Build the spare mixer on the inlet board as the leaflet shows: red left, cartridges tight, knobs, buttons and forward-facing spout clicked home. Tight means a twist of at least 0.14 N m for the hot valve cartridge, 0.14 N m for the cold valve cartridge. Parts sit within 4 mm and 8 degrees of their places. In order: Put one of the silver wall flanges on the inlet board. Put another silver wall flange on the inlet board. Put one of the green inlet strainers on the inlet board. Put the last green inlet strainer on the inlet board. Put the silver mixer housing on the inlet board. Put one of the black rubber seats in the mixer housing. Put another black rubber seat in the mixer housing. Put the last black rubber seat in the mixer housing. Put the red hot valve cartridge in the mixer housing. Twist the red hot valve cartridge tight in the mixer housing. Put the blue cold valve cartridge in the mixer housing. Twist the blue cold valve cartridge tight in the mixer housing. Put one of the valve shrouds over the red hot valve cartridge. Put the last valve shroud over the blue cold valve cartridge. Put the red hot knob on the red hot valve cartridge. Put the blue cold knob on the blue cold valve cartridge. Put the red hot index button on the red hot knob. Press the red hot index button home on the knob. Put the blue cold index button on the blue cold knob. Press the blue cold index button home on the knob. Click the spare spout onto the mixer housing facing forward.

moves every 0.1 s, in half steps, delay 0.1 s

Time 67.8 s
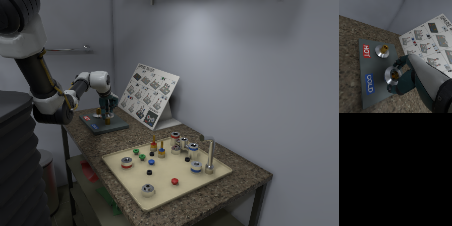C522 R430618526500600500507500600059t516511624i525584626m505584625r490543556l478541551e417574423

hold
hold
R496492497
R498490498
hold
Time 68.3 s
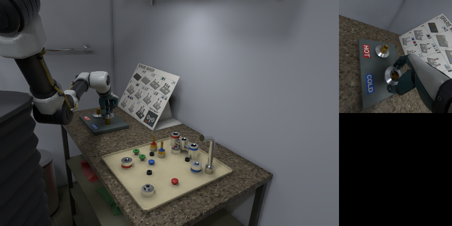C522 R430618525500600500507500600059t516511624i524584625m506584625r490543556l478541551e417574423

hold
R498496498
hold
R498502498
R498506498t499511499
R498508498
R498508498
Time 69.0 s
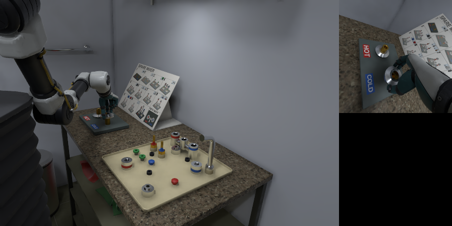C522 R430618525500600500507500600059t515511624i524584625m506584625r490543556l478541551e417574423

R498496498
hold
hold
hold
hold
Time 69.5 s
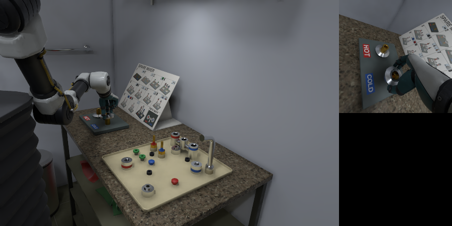C522 R430618525500600500507500600059t514511624i524584625m506584625r490543556l478541551e417574423

hold
hold
R500496498
R502498500t502512499i499495500
R500500500
R496500501
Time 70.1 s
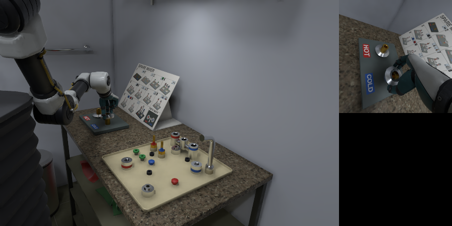C522 R430619525500600500507500600059t515511624i524584625m506584625r490543556l478541551e417574423

R494498499
R494498497
hold
R495500495
hold
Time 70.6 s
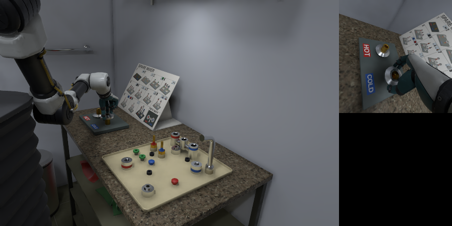C522 R430619526500600500507500600059t515511624i524584625m506584625r490543556l478541551e417574423

R497500493
R499500494
R501500494
R503500496
R502500498
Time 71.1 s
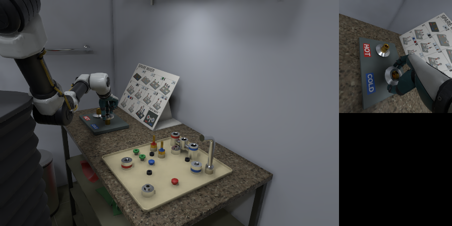C522 R430620525500600500507500600059t515511624i524584625m506585625r490543556l478541551e417574422

R500500500
hold
R498496500t499511499
R496496499
hold
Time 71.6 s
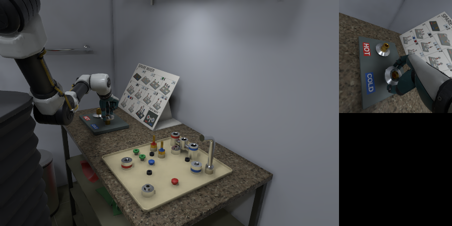C522 R430620525500600500507500600059t515511624i524584625m506585625r490543556l478541551e417574423

R496498497
hold
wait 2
R498500498
R498504498
R498506498
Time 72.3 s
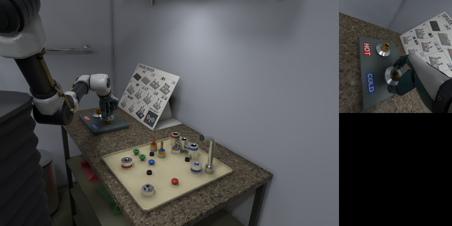C522 R430621525500600500507500600059t515511624i524584625m506585625r490543556l478541551e417574422

R498508498
R498508498
R498508498
R498508498
R496508497
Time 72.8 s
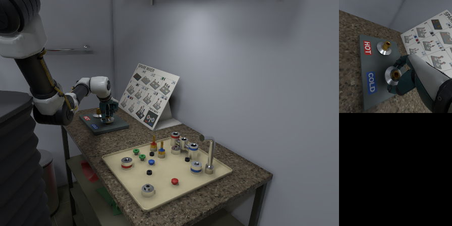C522 R430624525500600500507500600059t515511624i524584625m506585625r490543556l478541551e417574422

R496508497
R498508498
R498508498
R498508498t502511499
R498506498
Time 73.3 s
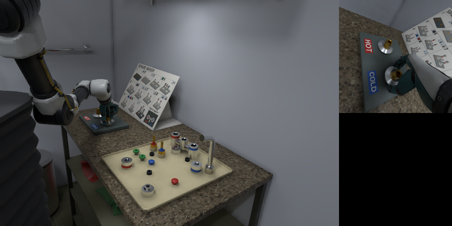C522 R430627525500600500507500600059t514511624i524584625m506585625r490543556l478541551e417574422

R498504498
R496502497
hold
R498496498
hold
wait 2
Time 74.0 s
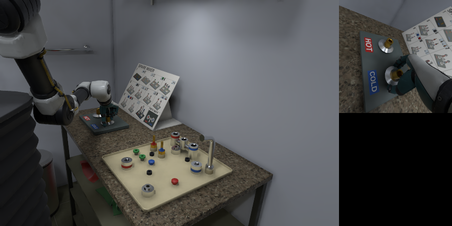C522 R430628525500600500507500600059t516511624i524584625m506585625r490543556l478541551e418574422

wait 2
Rt500507500i500496500m500495499
R496496497t500502500i500499500m500499500
Rt500498500i500502500m500502500
Rt500497500i500504500m500504500
Rt500492500i500506500m500506500r500500501l500500501
Rm500507500r500500503l500499503
Rt500496500m501504500r500499503l501497504
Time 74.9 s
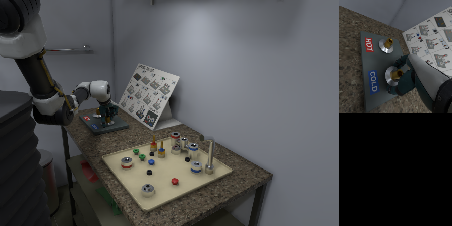C522 R430628525500600500507500600067t515507624i524589625m506589625r490543556l478541551e417574422

Rr500498506l501498505
Rr500499504l500499503
R500490498r500500504l500500502
R498484498r500500502l500500502
R498478498m500498500r500500502
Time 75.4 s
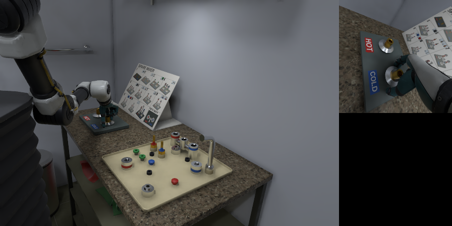C522 R430627525500600500507500600075t515503624i524591625m507593625r490541563l478539557e417574422

R498468498r500500502l501500502
R498452498
R506442489500504500500r500499501
R522452465500514502500
R541468438500526500500
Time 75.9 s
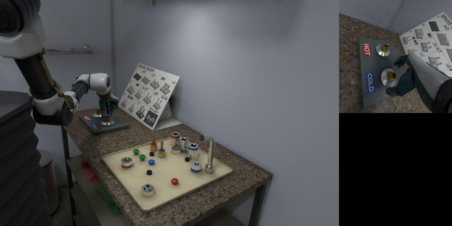C522 R430618524500600500508500600074t515503624i524591625m507591625r490541566l479539559e417575422

R553484418500534500500
R561494407498538500500
R566498402498538500500
R566498404500540500500
R566498404500540500500
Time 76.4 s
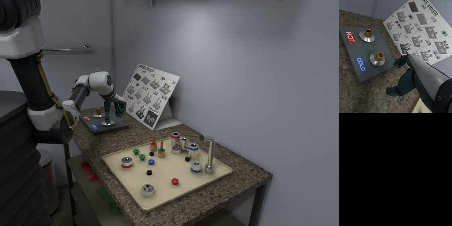C522 R444615504500600500536500593074t515503624i524591625m507591625r490540566l479539559e423582404

R566498404498540500500
R566498404498540500500
R563498406498538500500
R563498406498538500500
R566498404498540500500
